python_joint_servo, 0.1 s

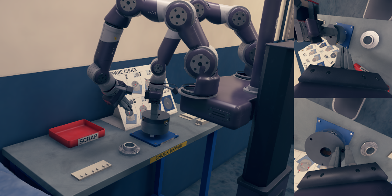R joints -41 34 37 87 0 22 8, 350 61 123, 0 0 -100, -55 83 0, 17. L joints 30 31 36 95 50 54 -72, 374 208 191, 2 -71 -71, -2 71 -71, 4. Torso joints 873. Base. Camera -486 1050 616, 64 -71 -30, -73 -68 7
right.servo_j([-0.712, 0.593, 0.651, 1.522, -0.006, 0.378, 0.132])
right.gripper.move(0.017)
left.servo_j([0.518, 0.547, 0.635, 1.666, 0.875, 0.948, -1.254])
left.gripper.move(0.004)
torso.move(0.873)
base.move(0.000, 0.000, 0.000)

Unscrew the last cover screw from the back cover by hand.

right.servo_j([-0.713, 0.592, 0.651, 1.523, -0.001, 0.379, 0.626])
left.gripper.move(0.000)
